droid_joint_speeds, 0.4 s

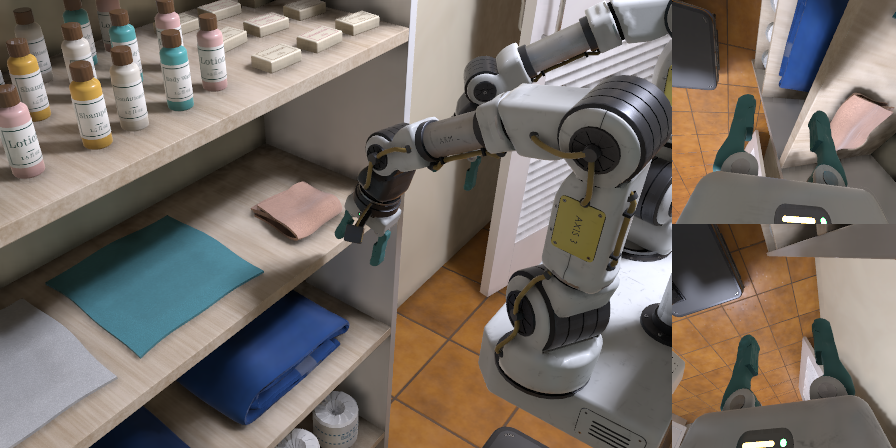R joints -79 -14 -58 129 -21 50 122, 371 -101 925, 19 0 -98, 98 1 19, 56. L joints -31 -14 -28 135 -11 42 100, 375 178 928, 29 0 -96, 96 0 29, 56. Torso joints 530. Camera -123 859 1566, 51 -64 -58, -78 -62 0

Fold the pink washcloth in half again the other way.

[0.00, 0.00, 0.00, 0.00, 0.00, 0.00, 0.00, 0.22, 0.00, 0.01, 0.00, 0.00, 0.01, 0.02, -0.01, 0.22, 0.000]
